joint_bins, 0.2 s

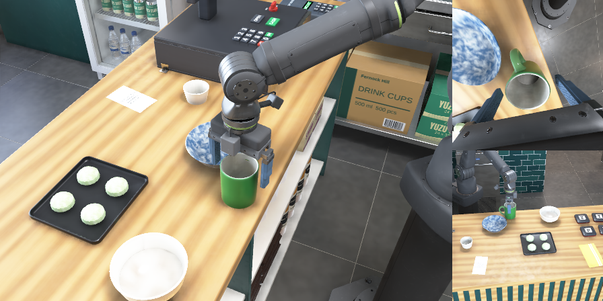R joints 11 30 85 0 66 -46, 545 -105 84, 0 0 -100, -57 82 0, 110. Camera 791 494 729, -25 -69 -67, -94 35 -1

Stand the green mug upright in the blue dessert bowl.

128 131 131 128 122 128 254
